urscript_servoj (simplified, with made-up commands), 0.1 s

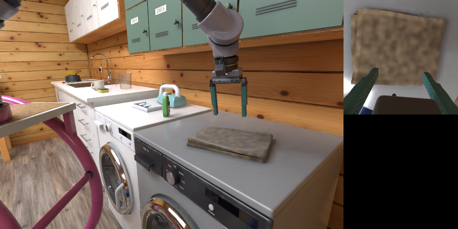R joints -14 50 5 81 -11 46 -61, 895 137 126, 12 12 -98, 91 -42 6, 80. Camera 792 -479 284, -13 96 -26, 99 13 -3
servoj([-0.2458, 0.8721, 0.0945, 1.4186, -0.1975, 0.8115, -1.0623])
rq_move(1)

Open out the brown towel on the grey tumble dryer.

servoj([-0.2362, 0.8786, 0.1067, 1.4246, -0.1843, 0.7886, -1.0634])
